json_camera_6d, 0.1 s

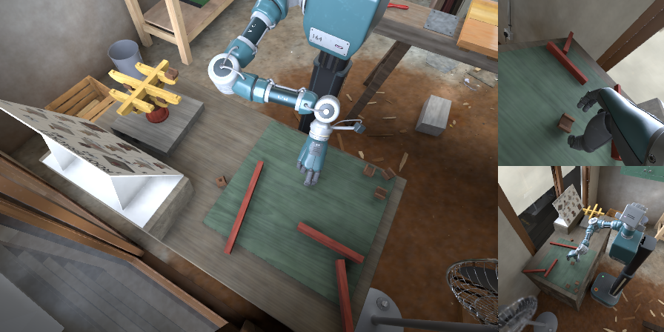R 207 21 881, 1 47 88, -31 84 -44, 56, tips 15 11 125, 24 82 125, 7 82 126, -10 41 66, -22 39 59. Base. Camera 1707, 0 -47 -88
{"arm": {"position": [0.207, 0.021, 0.881], "rotation": [0.952, 0.263, -0.155, -0.305, 0.843, -0.444], "gripper": 0.056, "thumb": [0.015, 0.011, 0.125], "index": [0.024, 0.082, 0.125], "middle": [0.007, 0.082, 0.126], "ring": [-0.010, 0.041, 0.066], "little": [-0.022, 0.039, 0.059]}, "base": [0.000, 0.000, 0.000]}

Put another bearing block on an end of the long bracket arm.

{"arm": {"position": [0.213, 0.024, 0.880], "rotation": [0.952, 0.265, -0.150, -0.304, 0.843, -0.443], "gripper": 0.056, "thumb": [0.015, 0.011, 0.125], "index": [0.024, 0.082, 0.125], "middle": [0.007, 0.082, 0.126], "ring": [-0.010, 0.041, 0.065], "little": [-0.021, 0.039, 0.060]}, "base": [-0.001, 0.003, 0.001]}
